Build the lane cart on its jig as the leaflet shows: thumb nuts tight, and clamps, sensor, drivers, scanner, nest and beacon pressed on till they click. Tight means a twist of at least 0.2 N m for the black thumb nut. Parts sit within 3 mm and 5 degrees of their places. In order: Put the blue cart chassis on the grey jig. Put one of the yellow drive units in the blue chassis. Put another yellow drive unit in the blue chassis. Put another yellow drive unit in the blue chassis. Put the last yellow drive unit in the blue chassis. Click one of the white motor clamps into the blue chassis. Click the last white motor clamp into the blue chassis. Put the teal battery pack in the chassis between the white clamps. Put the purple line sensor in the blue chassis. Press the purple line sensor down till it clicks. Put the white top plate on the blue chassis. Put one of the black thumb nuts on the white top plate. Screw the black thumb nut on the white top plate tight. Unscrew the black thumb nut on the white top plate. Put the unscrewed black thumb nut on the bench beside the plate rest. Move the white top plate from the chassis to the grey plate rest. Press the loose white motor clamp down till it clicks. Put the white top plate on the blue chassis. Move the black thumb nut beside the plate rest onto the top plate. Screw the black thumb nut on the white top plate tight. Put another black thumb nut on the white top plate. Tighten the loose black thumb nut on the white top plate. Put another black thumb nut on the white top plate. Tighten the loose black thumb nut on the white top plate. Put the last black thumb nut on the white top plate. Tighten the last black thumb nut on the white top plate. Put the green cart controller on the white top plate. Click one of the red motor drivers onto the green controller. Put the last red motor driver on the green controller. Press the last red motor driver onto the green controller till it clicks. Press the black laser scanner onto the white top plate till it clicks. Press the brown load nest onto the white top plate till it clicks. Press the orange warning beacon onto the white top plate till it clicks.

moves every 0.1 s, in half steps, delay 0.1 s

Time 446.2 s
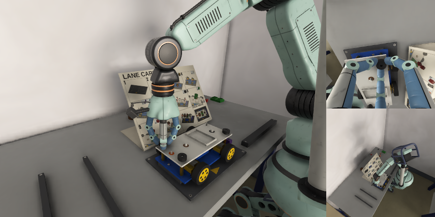C521 R501561356500600500509500600019t500484646i516509646m485509646e573458379

R498500500502616502500
R498500502502610500500
R498500502500568500500
R498500500500526500500
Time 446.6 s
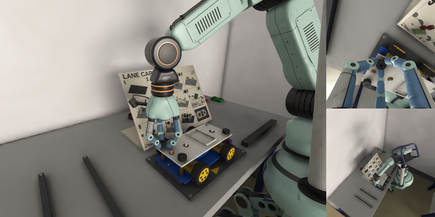C521 R500561356500600501581500559019t500484646i516509646m485509646e573458379

hold
hold
R498500500500496500500t500508496i490494495m512491493
R498500500500492500500t500503499i496498499m504497498
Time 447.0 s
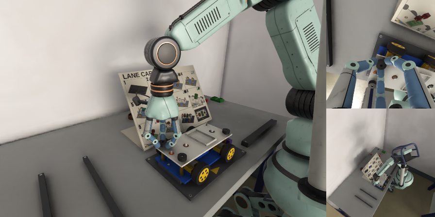C521 R500561356500600500587499549019t500484646i516509646m485509646e573458379

R498500500500486500500t500499500i501500500m499501500
R500500500500474500500t500497500i503501500m498502500
R500500500500440500500t500496500i504501500m497502500
R502500498500404500500
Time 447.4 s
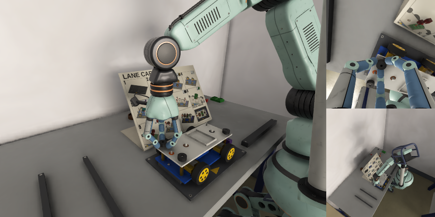C521 R500561356500600501581499559023t500482646i518511646m483510647e573458379

R502500498498386500500t500498500i501500500
R502500498498382500500t500498500m499501500
R502500500500382500500t500498500i500501500
R502500500500384500500t500498501
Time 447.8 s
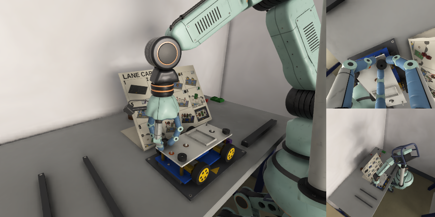C521 R500561356500600500513500599028t500479646i520511646m480511647e573458379

R502500500500380500500t500498501m499500500
R502500502500380500500i501500500
R502500502500382498500
R500500502500384498500
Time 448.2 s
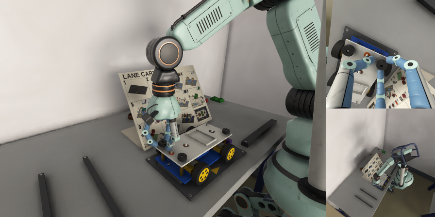C521 R501561356499600500431499572031t500477647i520512646m480512647e574457379

R500500502500382500500
R500500502500382500500
R500500502500382498500
R500500502500380498500
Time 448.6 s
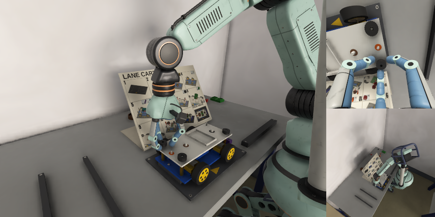C521 R501561357499600500400499493031t500476647i521512646m479512647e574457380

R500500502500382500500
R498500502500384500500
R498500500500382498500
R498500500500382498500
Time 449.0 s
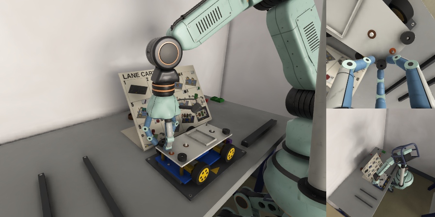C521 R501561357500600500443500418031t500476647i521512646m479512647e574457380

R498500500500382500500
R498500500500382500500
R498500500500382500500
R498500500500382500500
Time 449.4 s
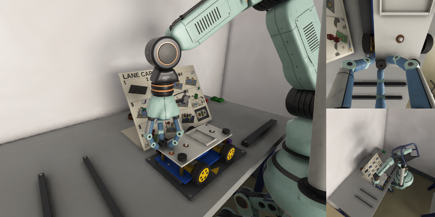C521 R500561357500600500529500404031t500476647i521512646m479512647e573458380

R500500498500382500500
R500500498500382500500
R500500498500382500500
R498500498500388500500
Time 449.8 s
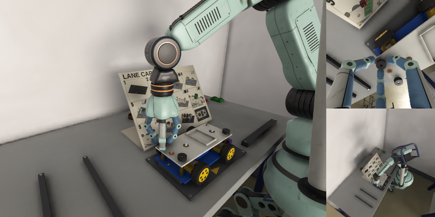C521 R500561357500600500592500461031t500476647i521512646m479512647e573458379

R500500500500432500500
R500500500
hold
R500500500500500500500
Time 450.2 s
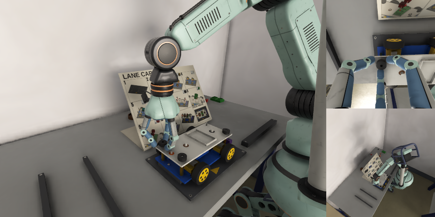C521 R500561356500600500599500514031t500476647i521512646m479512647e573458379

hold
Rt500505500i496498500m504498500
R500500500500504500500
R500498500500508500500t500506500m504498500
R500498500500510500500t500505500i496498500m505497500
R500500500500510500500t500505500i500501500m505497500
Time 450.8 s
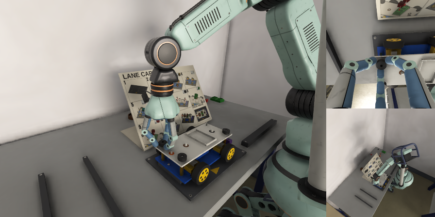C521 R500561357500600500599500511024t500481647i518510647m483510647e573458379

R500500500500514500500t500501499i498499499m502499499
R500500500500524500500t500506497i492496496m508495495
R500500502500558500500t500509495i487493494m512492493
R500500502500596500500
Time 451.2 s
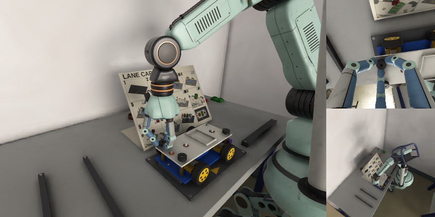C521 R500561356500600500600500499021t500483647i518510646m484510647e573458379

R500500502500614500500t500509495
R502500502500618500500t500510495i486493493m513491492
R502500502500618500500t500512494i485492492m515490491
R502498502500618500500i484492492
